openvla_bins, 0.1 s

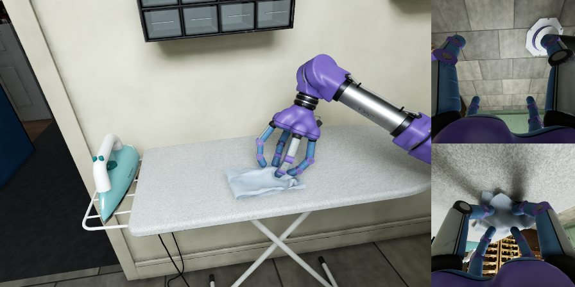R 178 66 721, -32 91 27, -12 25 -96, 59, tips 0 -39 179, 39 0 178, 0 40 179, -40 0 179. L -171 296 70, 7 85 52, 65 -44 63, 195, tips 0 110 179, 110 0 179, 0 -110 179, -110 0 179. Camera 1357, -7 -85 -52

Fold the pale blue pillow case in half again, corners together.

128 128 128 128 128 129 66 128 130 128 126 128 128 128 126 128 130 128 128 128 128 128 128 128 128 255 128 128 128 128 128 128 128 128 128 128 128 128
